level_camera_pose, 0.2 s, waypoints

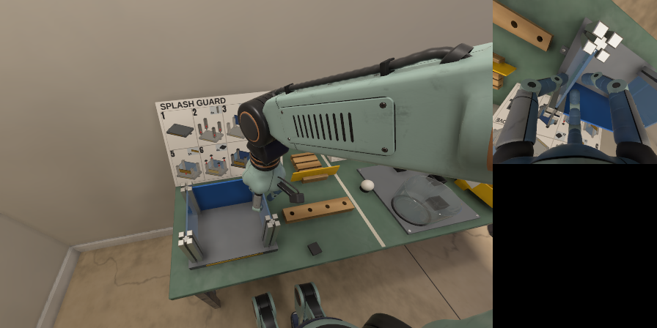R 42 421 257, 3 100 2, -98 4 -19, 24, tips 0 -20 147, 17 10 147, -17 10 147. Base. Head -12 48. Camera 574, 0 74 67, 100 0 0
R510605314503600502402504481024t500500500i500500500m500500500 B500500500 E500500

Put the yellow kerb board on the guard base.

R511599315501600502402502481025t500501500 E501500
